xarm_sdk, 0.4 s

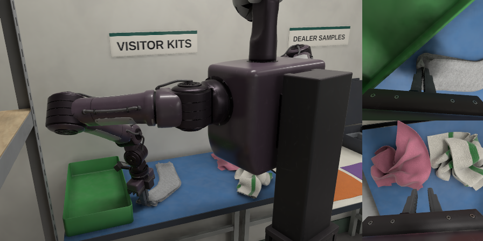R 408 -239 131, 0 0 -100, -95 30 0, 22. L 393 208 15, 8 -14 -99, 47 -87 16, 4. Base. Camera -468 620 628, 79 -54 -30, -57 -82 -3
right.set_servo_cartesian([408.1, -239.5, 130.6, -179.9, 0.1, -107.5])
right.set_gripper_position(172)
left.set_servo_cartesian([393.1, 208.4, 14.9, 170.7, -0.1, 28.5])
left.set_gripper_position(29)
base.move(0.0, 0.0, 0.0)

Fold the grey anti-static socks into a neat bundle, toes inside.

right.set_servo_cartesian([408.5, -239.6, 130.4, -179.9, 0.1, -107.5])
left.set_servo_cartesian([392.8, 208.0, 17.9, 170.9, 0.2, 28.3])
left.set_gripper_position(0)
base.move(0.0, -0.1, 0.0)
